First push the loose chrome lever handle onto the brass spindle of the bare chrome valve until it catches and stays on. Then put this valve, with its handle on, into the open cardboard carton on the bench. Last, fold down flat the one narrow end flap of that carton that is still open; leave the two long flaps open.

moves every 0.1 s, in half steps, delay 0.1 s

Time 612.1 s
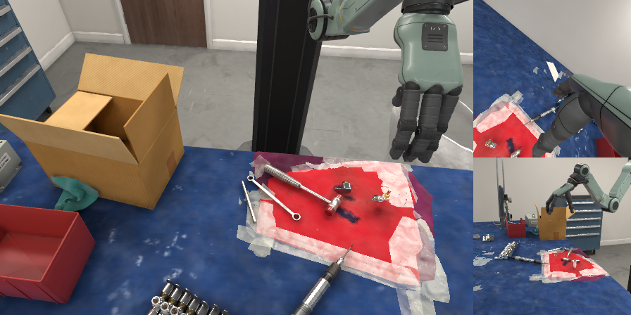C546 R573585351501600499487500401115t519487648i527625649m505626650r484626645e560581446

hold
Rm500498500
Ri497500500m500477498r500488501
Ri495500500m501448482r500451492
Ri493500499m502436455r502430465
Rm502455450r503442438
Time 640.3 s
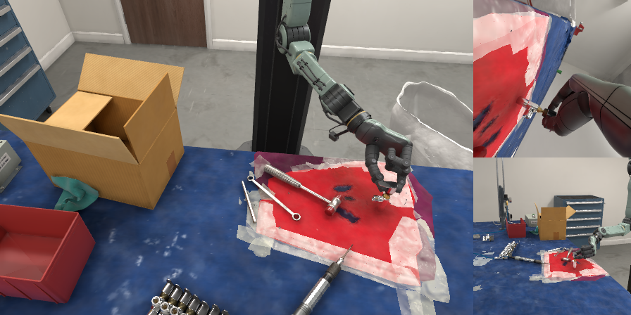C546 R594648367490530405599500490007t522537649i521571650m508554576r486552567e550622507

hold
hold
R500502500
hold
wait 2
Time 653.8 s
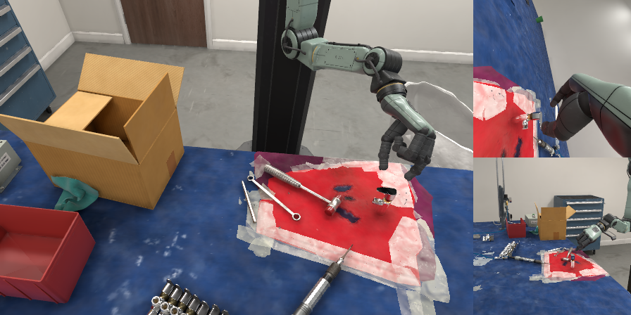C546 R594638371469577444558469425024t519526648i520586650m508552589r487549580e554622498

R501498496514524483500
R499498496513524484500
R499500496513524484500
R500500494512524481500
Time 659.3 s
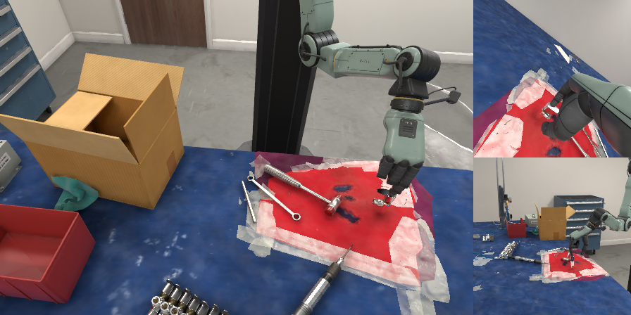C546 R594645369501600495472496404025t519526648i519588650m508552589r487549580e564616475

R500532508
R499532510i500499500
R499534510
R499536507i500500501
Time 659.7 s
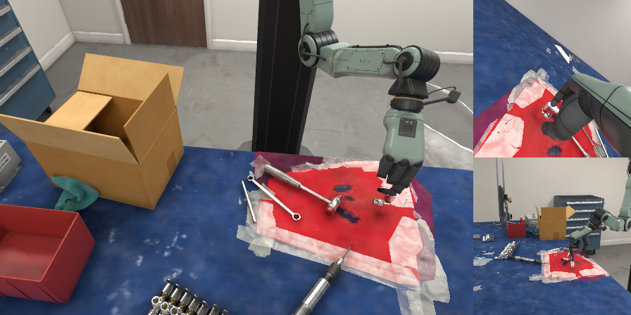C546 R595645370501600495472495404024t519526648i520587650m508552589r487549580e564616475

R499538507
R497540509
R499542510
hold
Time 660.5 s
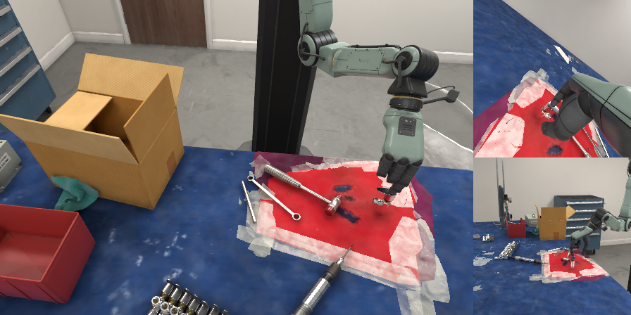C546 R595645370501600494472494404025t519526648i519588650m508552589r487549580e564616476

Ri500497500
hold
R499542507
Ri500497500
R497538506
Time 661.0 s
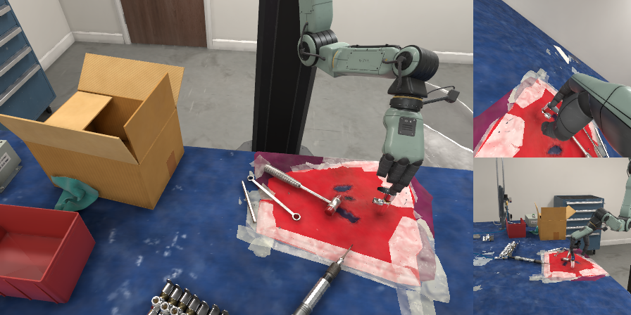C546 R595645370501600493472494404024t519526648i519587650m508552589r487549580e564616476

R497536506
R499532504i500497501
R499528504
R499524501
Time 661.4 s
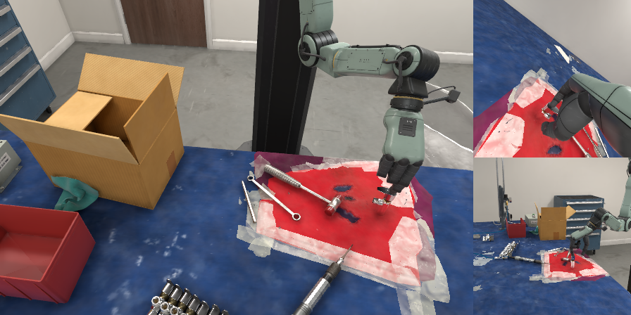C546 R595645370501600495472495404024t519526648i519586650m508552589r487549580e564616476

R499520501i500497500
R500516500
R500510500i500498500
R501506501
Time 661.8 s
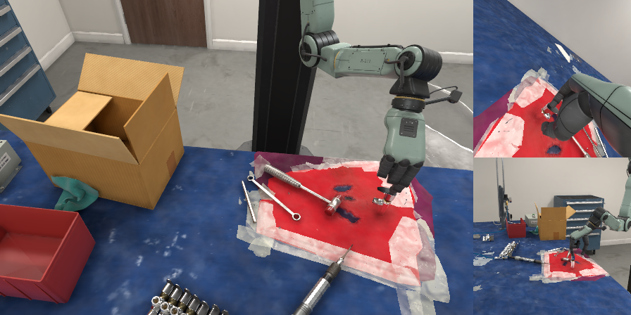C546 R595644370501600497472497404023t519526648i520585650m508552589r487549580e565616474

R501500501i500499500
R501496501
R501494499i500500499
R500492497i500502499
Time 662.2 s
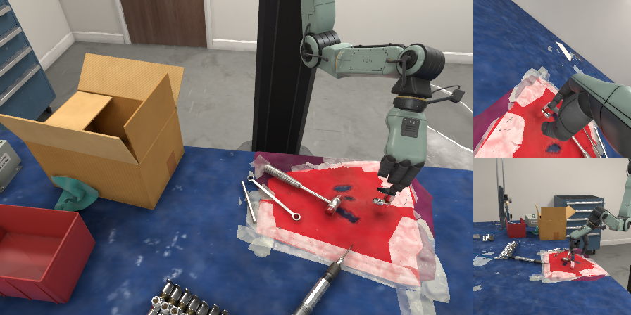C546 R595644370501600499472499404023t519526648i520584650m508552589r487549580e565615473

R499494499i500502500
R499496499
R500496500
hold
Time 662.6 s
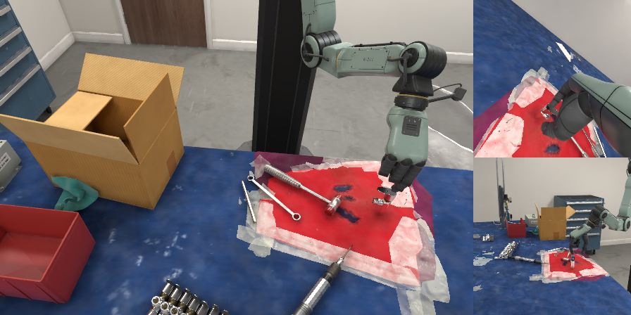C546 R595642370501600499472500404024t519526648i520586650m508552589r487549580e565615472

R500500500
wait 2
R499500499
R499502496
R496502490
R494502486
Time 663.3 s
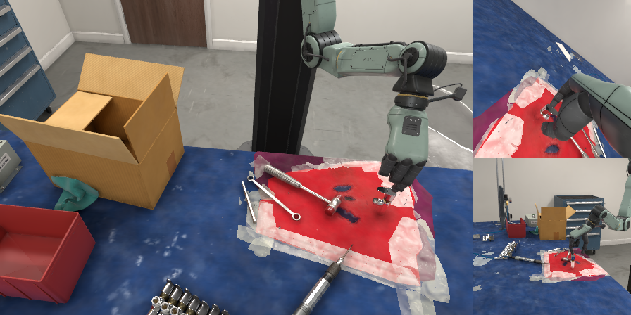C546 R595642369501600499472500404024t519526648i520586650m508552589r487549580e566615472

R493502482
R491502480
R493506482
R494512483t500501500i500499500
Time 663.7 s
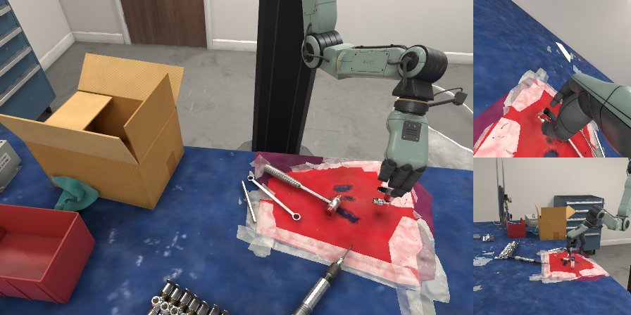C546 R593643366501600500472500404024t519526648i520586650m508552589r487549580e566614469

R494516489t500503500i500497500
R497520494t501507499i501493499m500500497r500500497
R499520499t500499500i500499500m500500501r500499500
R499518501t500499500m500500501r500500501
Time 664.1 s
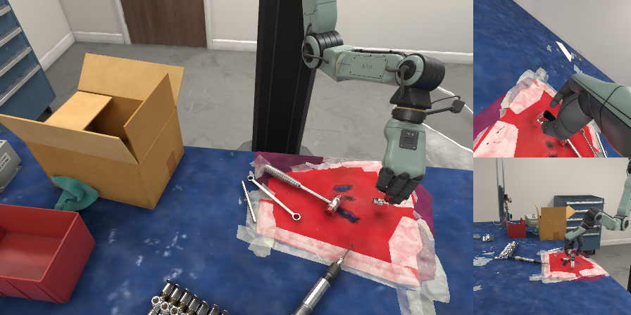C546 R592646363501600500472500404020t520529648i520583650m508552588r487549579e565613468

R499512501
R500506500
hold
R501502501
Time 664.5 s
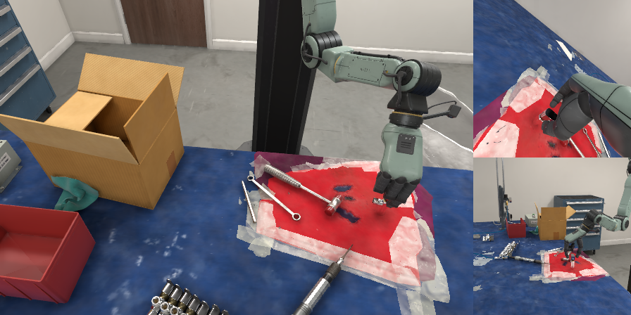C546 R592649363501600500472500404021t519528648i520584650m508552589r487549580e565614469

hold
R500500500
Ri500499500
R500502500t500501500i500498499
R501504501t500506500i500493499m500500498r500500498
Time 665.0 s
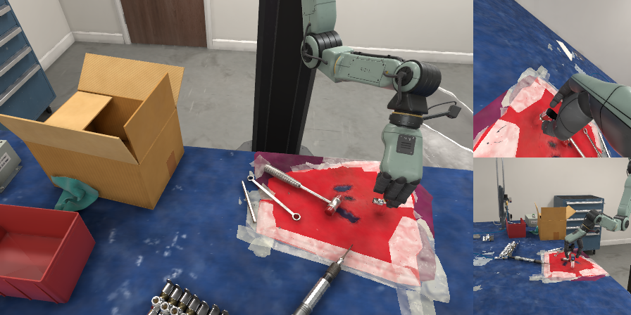C546 R592649363501600499472500404021t519528648i520584650m508552589r487549580e565614469

R501504501t500502500i500498500m500501500r500499500
R501504501t500503500i500498500r500500499
Rt501510498i501491498m500500498r500500497
Rt500499500i500501500m500500501r500500501
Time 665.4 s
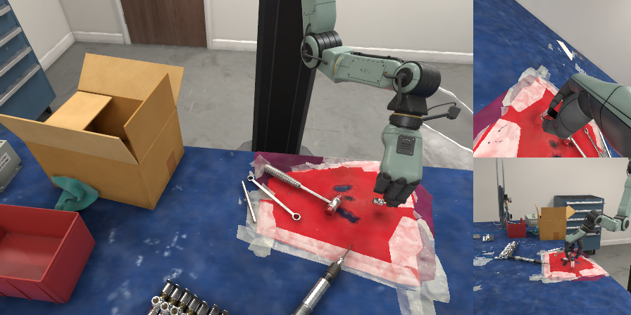C546 R593650363501600500472500404016t520532648i520580650m508553589r487548579e565614469

Rt500498501i500502501r500500502
Rt500499501i500502501r500500502
Rt501510498i501490498m500500498r500501498
Rt500501500i500499500m499500500r499500500
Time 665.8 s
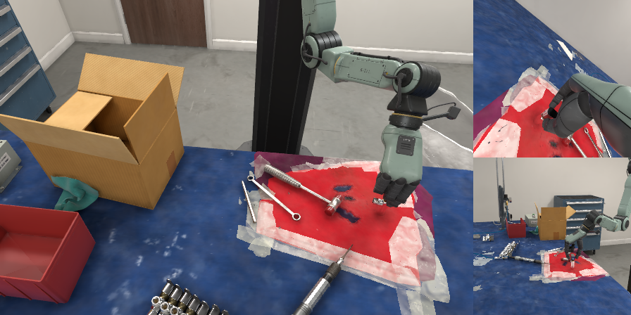C546 R593650363501600500472500404013t520534649i521579650m508553589r487548580e565614470

Rt500501501i500499501m500500501r500500501
Rt500504499i500497499m500500501r500500501
Rt501515496i502486496m500500496r500500497
Rt502523492i504478492
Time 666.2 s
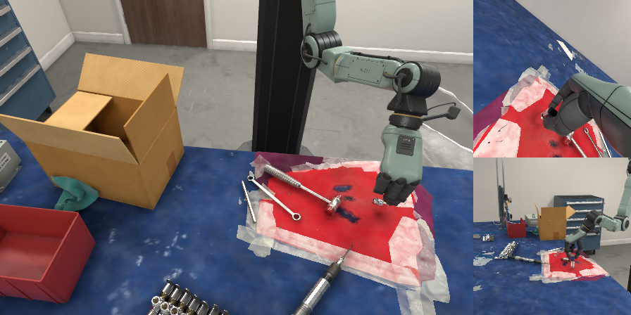C546 R593650363501600500472500404007t520538648i521575649m508553589r486549580e565614470

Rt502521493i503480493m500500496r500500496
Rm500500496r500500497
Rm500500496r500500497
Rm500500496r500501497
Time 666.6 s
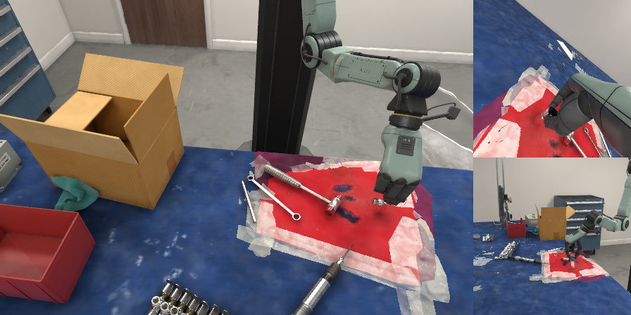C546 R593650363501600500472500404005t519540648i521574649m508553583r486549575e565614470

Rm500500496r500501497
hold
Rm500500497r500501497
Rm500501497r500501497
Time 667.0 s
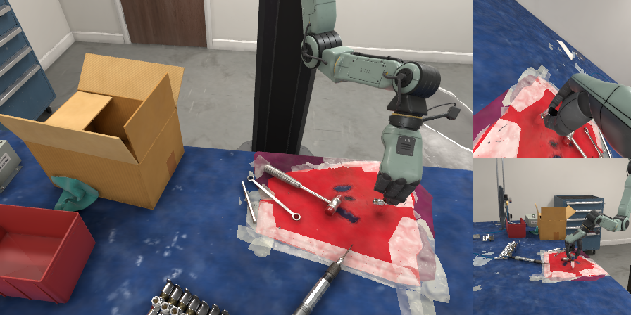C546 R593650363501600500472500404005t519540648i521574649m508553579r486550571e565614470

R500496500
R500494500r500501498
R500488500
R500484500
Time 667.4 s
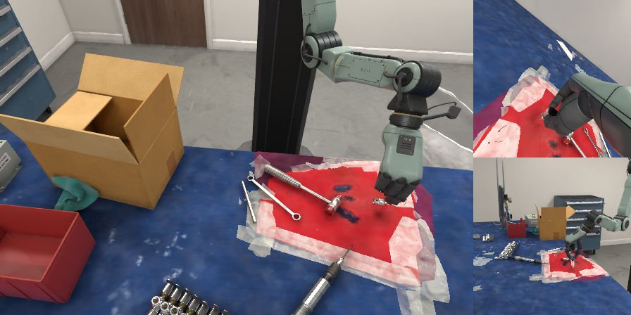C546 R593649363501600500472500404005t519540648i521574649m508554576r486551568e565614469

R500482500
R500482500
R500486500
R500492500
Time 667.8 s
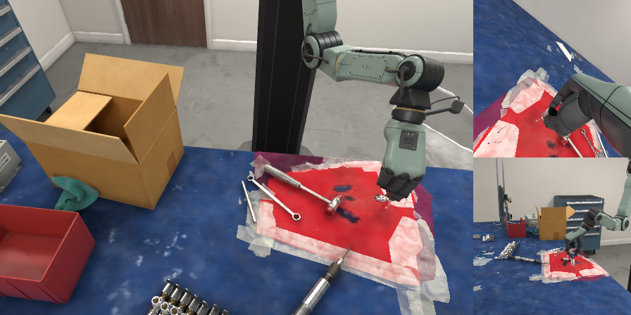C546 R593646363501600499472500404005t519540648i521574649m508554576r486551568e565613469

R500496500
hold
R500498500
hold
R500498500
R500490500e500492500
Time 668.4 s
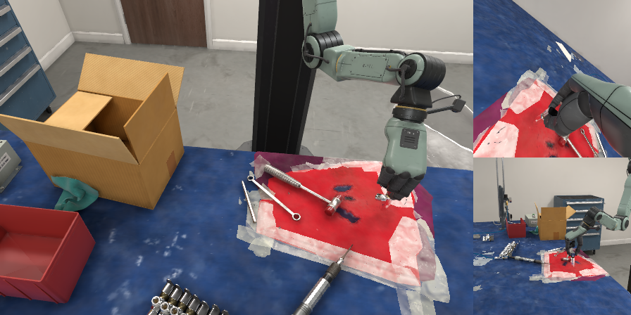C546 R593645363501600500472500404005t519540648i521574649m508554576r486551568e565613468

R500476500e500478500
R500462500e500464500
R499452501t504520494e500458500
R499448501e501456499
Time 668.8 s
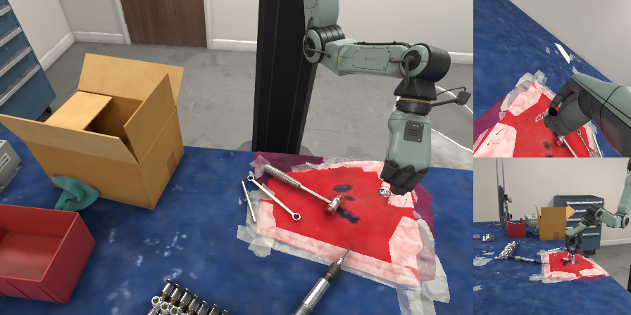C546 R593639363501600499472500404005t519540648i521574649m508554576r486551568e565609468

R500452500e501458499
R500458500e501460499
R500462500e500460500
R500458500e500460500
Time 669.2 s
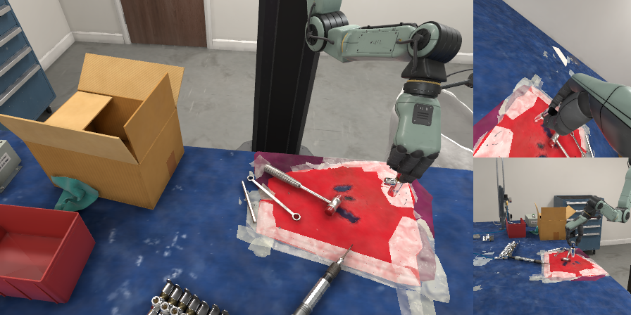C546 R593628363501600499472500404005t520540648i521574649m508554576r486551568e566599468

R500460500e500460500
R500460500e500460500
R500464500e500460503
R500474500e499464504
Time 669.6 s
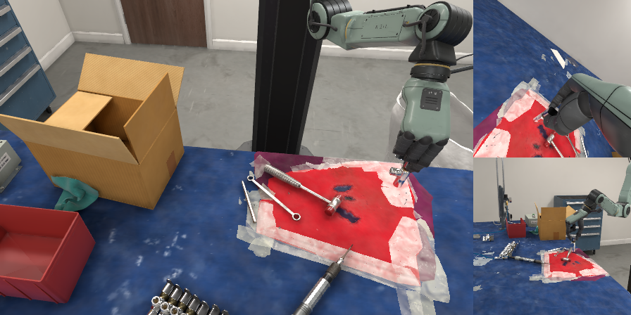C546 R593620363501600499472500404005t520540648i521574649m508554576r486551568e566590468

hold
hold
hold
R500496500
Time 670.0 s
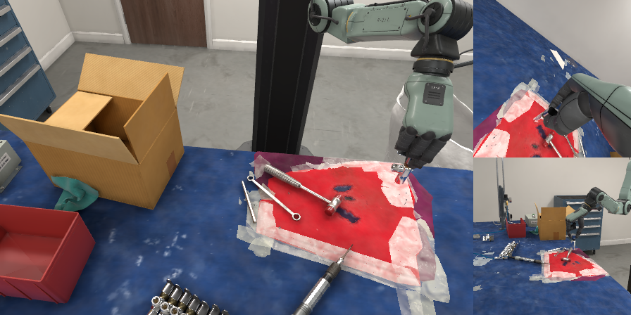C546 R593618363501600500472500404005t520540648i521574649m508554576r486551568e565586468

hold
hold
R493494502
R486490503
R475486503500498500500
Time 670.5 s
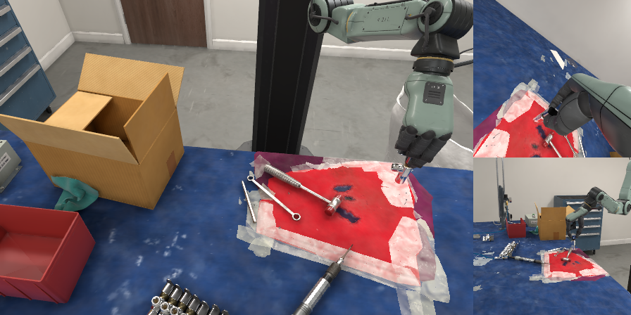C546 R592617363501600499472500404005t520540648i521574649m508554576r486551568e565586468

R465480505
R452470506500496500500
R439464508
R429460509500496500500
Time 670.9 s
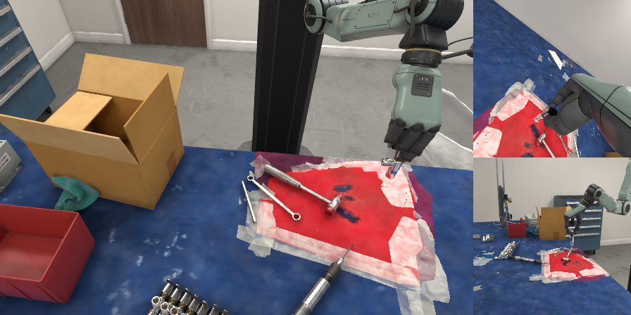C546 R584613364501600499474500403005t520540648i521574649m508554576r486551568e562587469

R424458512500494500500
R421454512500494500500
R421452512501494501500
R424454509501494501500
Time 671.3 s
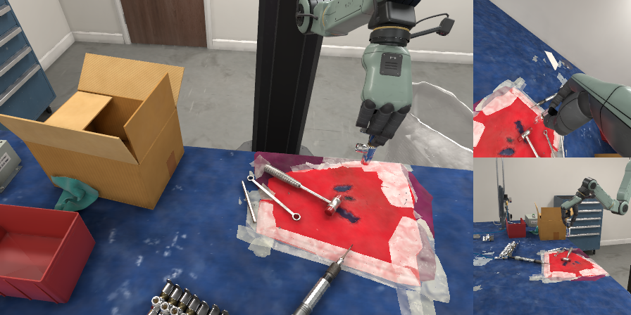C546 R568603366502600499478499402005t520540648i521574649m508554576r486551568e556588470

R425454508
R425454511501496501500
R424452512501494501500
R422452514500494500500
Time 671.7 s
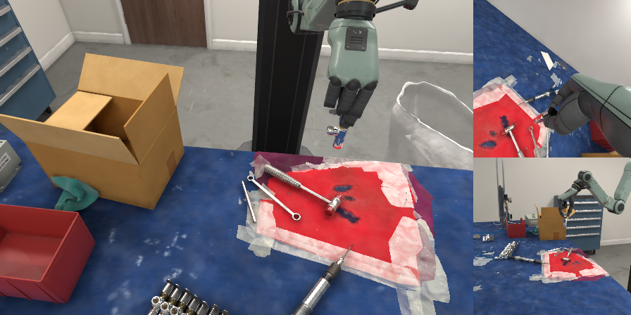C546 R551593369501600499482499402005t520540648i521574649m508554576r486551568e550587467

R421452515500494500500
R420454514
R420456511501496501500
R420460511501494501500
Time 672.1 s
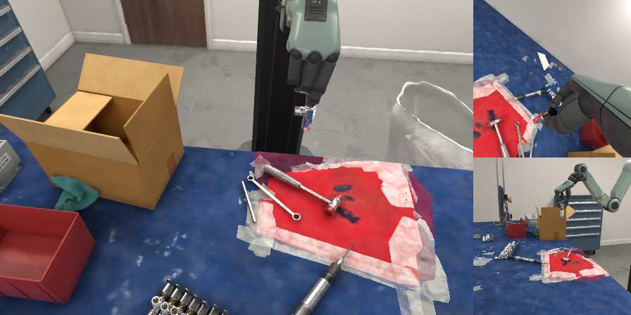C546 R533583372501600499486499401005t520540648i521574649m508554576r486551568e542585463

R418466512501494499500
R418472515501494499500
R418478518501494501500
R418484521500494503500
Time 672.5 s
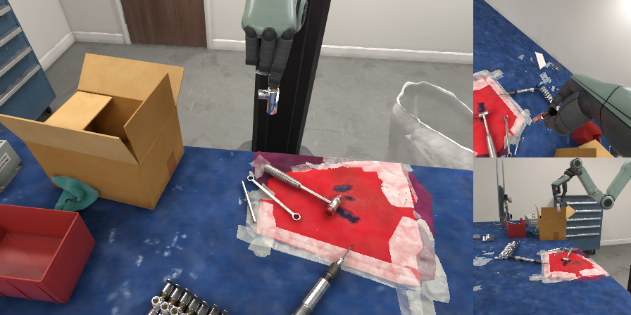C546 R515575374502600500491500400005t520540648i521574649m508554576r486551568e532581458

R414488522500492500500
R414490522500492500500
R414492522500494500500
R414494522500494500500
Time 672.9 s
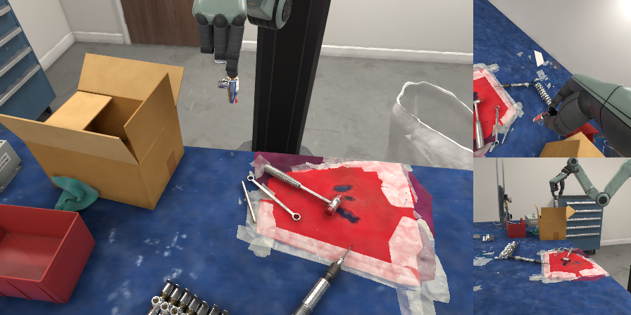C546 R496573379501600500497500400005t520540648i521574649m508554576r486551568e521578458

R414494522501492501500
R414492522501492501500
R414494525500494500500
R413496527499494501500
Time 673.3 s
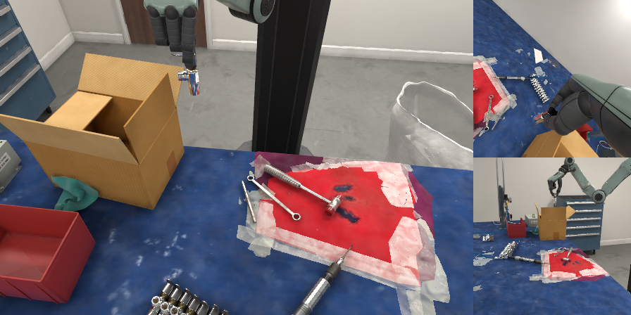C546 R477572384501600500503500400005t520540648i521574649m508554576r486551568e510574459

R413496527499496501500
R414496525500498500500
R414496522
R414498522
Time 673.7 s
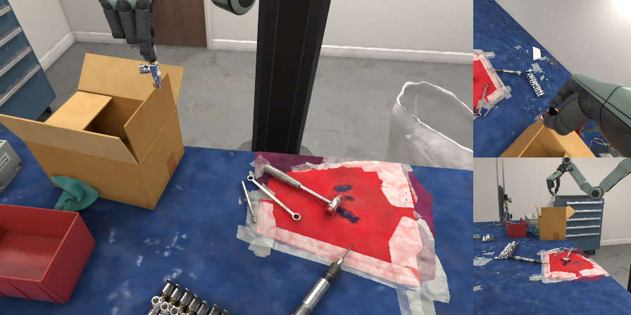C546 R457571389502600500506500400005t520540648i521574649m508554576r486551568e498569462

R414502522
R424510521
R437518519
R452534515
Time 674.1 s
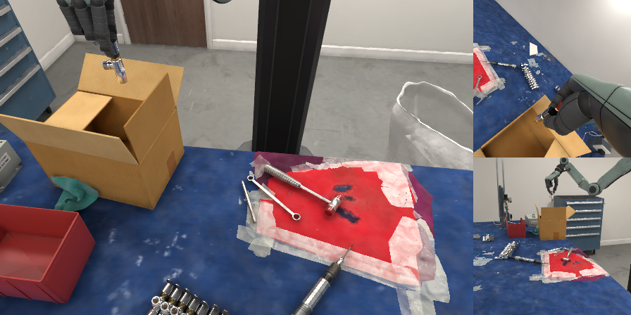C546 R438572394502600500506500400005t520540648i521574649m508554576r486551568e489563464

R463550512
R479568507
R490580504
R499588504
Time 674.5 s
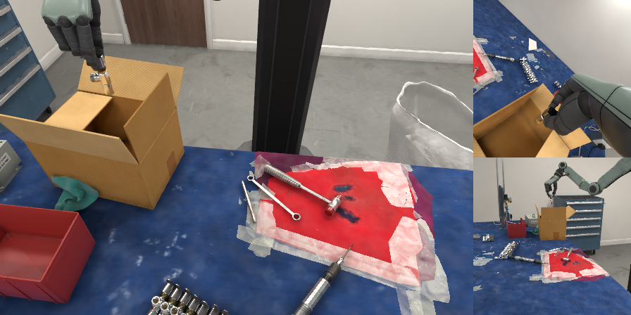C546 R430583396502600500506500400005t520540648i521574649m508554576r486551568e487563467

R501588504
R501588501
R500586500
R500588500
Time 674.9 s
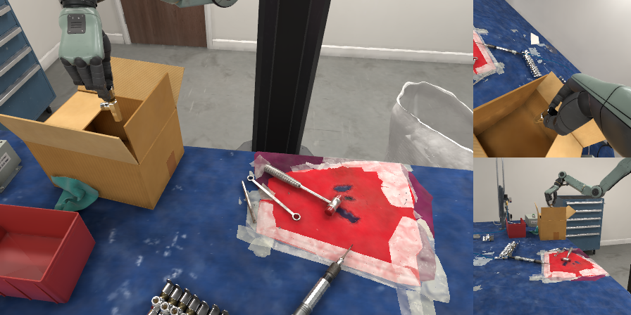C546 R429603397502600500506500400005t520540648i521574649m508554576r486551568e491568470

R501590501
R500590503
R497586503
R500580500
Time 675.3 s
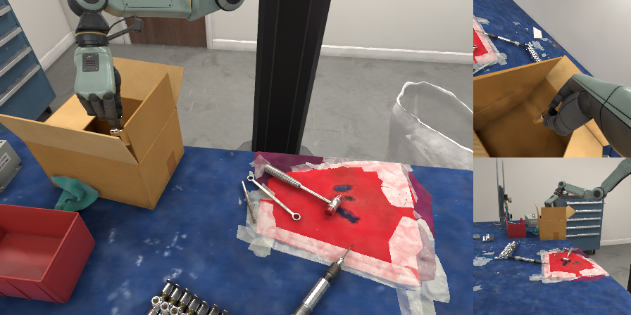C546 R429623397502600500506500400005t520540648i521574649m508554576r486551568e494571472

R503574500
R504560499
R504546499
R501528499
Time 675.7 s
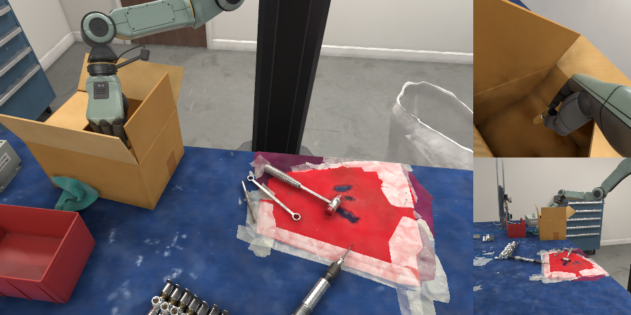C546 R429640398502600500506500400005t520540648i521574649m508554576r486551568e494571472

R501518499
hold
R500500500
hold
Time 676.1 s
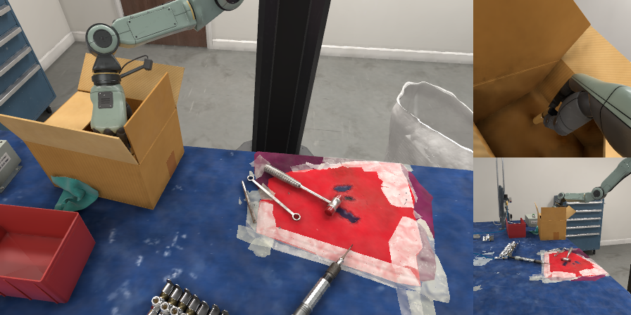C546 R429645397501600500506500400005t520540648i521574649m508554576r486551568e493571472

hold
R499500499500498500500t503521493i503481494
R499502499
R499504499
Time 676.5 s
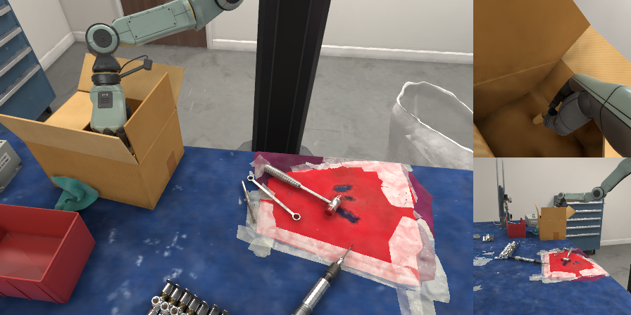C546 R429645397501600500507500400005t520540648i521574649m508554576r486551568e493570472

R503506500
R503508500
R503510500
R500510500
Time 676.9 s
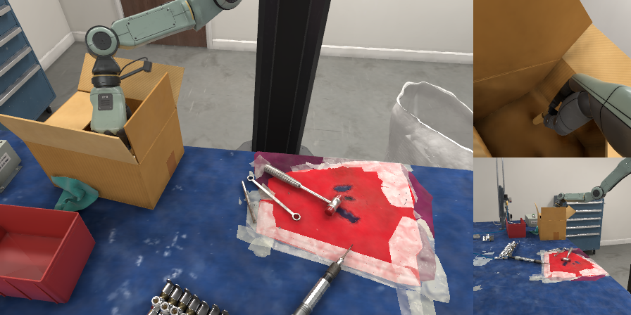C546 R429646397501600500507500400005t520540648i521574650m508554576r486551568e493570471

R500510500
R500510500
R500508500
hold
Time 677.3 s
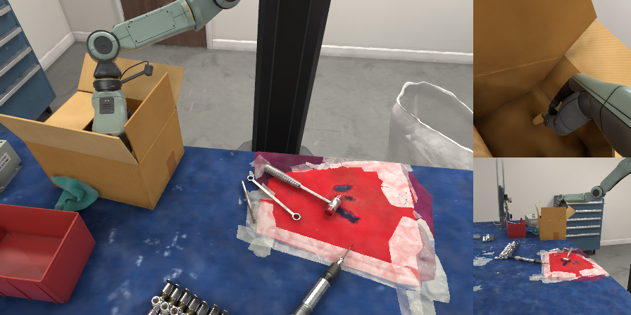C546 R429649397502600500507500400005t520540648i521574650m508554576r486551568e492569471

R500500500
hold
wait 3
R500500500
R500502500
